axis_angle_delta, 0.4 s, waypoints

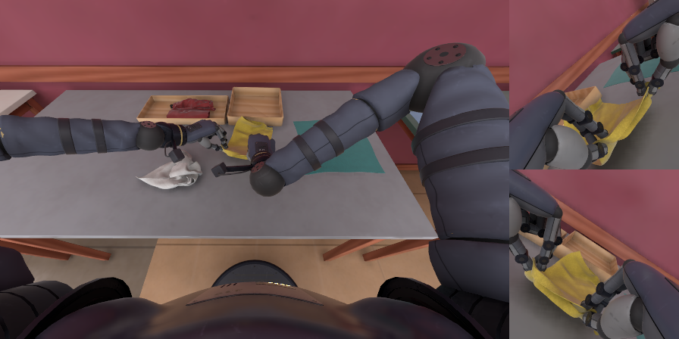R 487 7 100, 43 10 -90, 90 -2 43, 0, tips 14 38 125, 24 50 126, 6 52 125, -10 43 56, -22 42 51. L 530 112 95, 20 -39 -90, -60 67 -43, 1, tips 16 -37 125, 25 -52 126, 6 -53 125, -10 -43 56, -22 -42 51. Base. Head 0 54. Camera 123 1 522, 58 0 -81, 0 -100 0

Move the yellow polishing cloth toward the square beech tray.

right position: -3.8 1.8 -3.5; rotation: 0.36 0.93 -0.02 2.4; thumb: 0.2 1.2 -0.4; index: -0.2 -0.6 -0.2; middle: 0.0 -0.4 -0.2; ring: 0.0 0.0 0.0; little: 0.1 -0.1 0.0
left position: -3.5 1.7 -3.3; rotation: 0.47 0.88 -0.08 2.6; gripper: 0.0; thumb: 0.0 -1.4 -0.5; index: -0.3 0.9 -0.3; middle: 0.0 0.5 -0.3; ring: 0.0 0.0 0.0; little: 0.1 0.1 0.1
base: 0.0 0.0 0.0
